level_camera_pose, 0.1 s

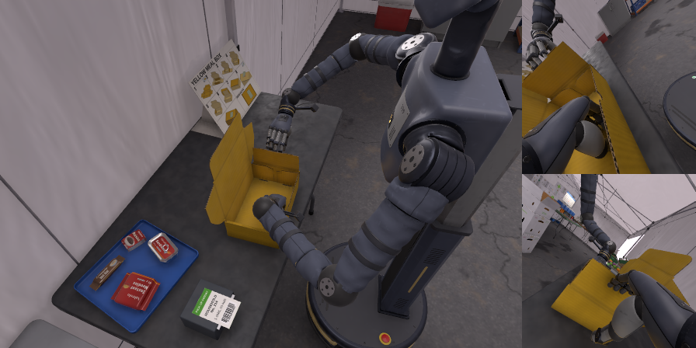R 53 870 923, -16 86 -49, -26 -52 -82, 84, tips 15 -3 124, 21 95 126, 3 97 125, -13 97 121, -28 98 106. L 36 981 694, 1 100 5, -30 5 -95, 16, tips 15 -32 124, 21 -62 125, 4 -62 126, -13 -63 121, -28 -65 109. Base. Camera 1759, -2 73 68, 100 3 0
R513718481484586451474448418084t500500500i500500500m500500500r500500500l500500500 L509745424501600505470505405016t500500500i500500500m500500500r500500500l500500500 B500500500

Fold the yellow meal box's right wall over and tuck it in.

R513718480484586451474448418085i500501500r500500501l500499500 L509748423501600505470506405020t497504501i500501500
